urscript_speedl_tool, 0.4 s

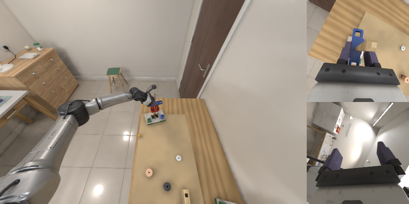R 83 -156 -465, -81 20 -56, 15 -84 -52, 94. L 7 596 482, 68 71 19, 28 0 -96, 38. Base. Head 25 51. Camera 833, 0 78 63, 100 0 0

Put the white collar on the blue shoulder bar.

speedl(in_tool([0.000, 0.000, 0.000, 0.00, 0.00, 0.00]), a=5) # right
rq_move(0) # right
speedl(in_tool([-0.020, 0.087, -0.093, -0.04, 0.00, 0.05]), a=5) # left
rq_move(108) # left
set_base([0.000, 0.000, 0.000])
set_head([0.00, 0.00])
